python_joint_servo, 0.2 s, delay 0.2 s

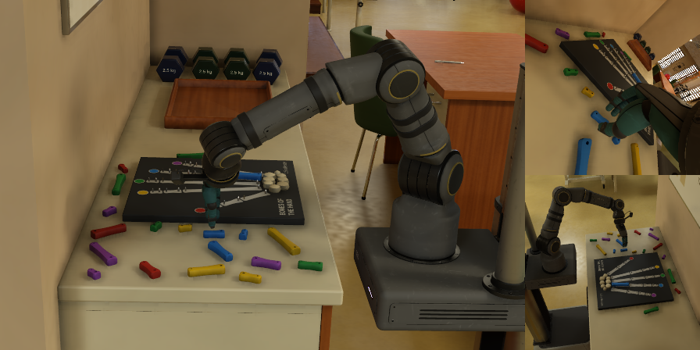R joints -49 28 -36 96 -24 71 112, 473 33 46, 0 -5 -100, 4 -100 5, 23, tips 13 21 105, 18 57 106, 3 57 105. Torso joints 512. Base. Camera 466 1422 658, -6 -93 -35, -100 5 4
arm.servo_j([-0.852, 0.496, -0.624, 1.680, -0.411, 1.247, 1.963])
arm.gripper.move(0.023)
arm.move_thumb(0.013, 0.021, 0.105)
arm.move_index(0.018, 0.057, 0.106)
arm.move_middle(0.003, 0.057, 0.105)
torso.move(0.512)
base.move(0.000, 0.000, 0.000)

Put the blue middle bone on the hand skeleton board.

arm.servo_j([-0.846, 0.502, -0.633, 1.727, -0.429, 1.193, 1.980])
arm.gripper.move(0.024)
arm.move_thumb(0.013, 0.020, 0.105)
arm.move_index(0.018, 0.058, 0.106)
arm.move_middle(0.003, 0.058, 0.105)
